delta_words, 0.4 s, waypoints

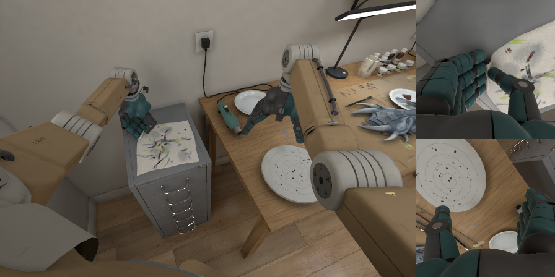R 237 514 489, 0 100 0, -91 0 42, 156, tips 0 -96 181, 43 93 184, 14 93 184, -14 93 184, -43 93 184. L -303 661 637, 0 100 0, 97 0 -25, 4, tips 0 19 180, 43 -11 183, 14 -11 183, -14 -11 183, -43 -11 183. Camera 678, 0 76 66, 100 0 0

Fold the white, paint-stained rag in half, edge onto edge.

R right 0 tipaway 0 L right 4 down 3 near 2 tipaway 0 close 4t500495501i500507500m500507500r500507500l500507500
